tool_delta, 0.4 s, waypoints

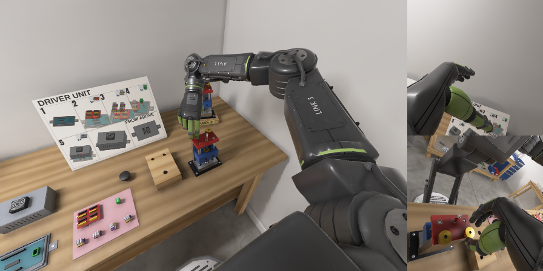R -27 392 408, -2 99 -12, -13 -12 -98, 30, tips 14 24 125, 24 68 125, 6 69 126, -10 40 65, -22 40 58. L -349 -25 155, 25 41 88, 83 37 -41, 96, tips 15 12 123, 21 -106 124, 4 -106 125, -13 -107 122, -28 -104 102. Base. Head -29 45. Camera 582, 0 71 70, 100 0 0

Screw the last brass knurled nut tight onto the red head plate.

R498500500500514393501t500500500i500500500m500500500r500500501l501500501 L500500500500500500500 B500500500 E498500
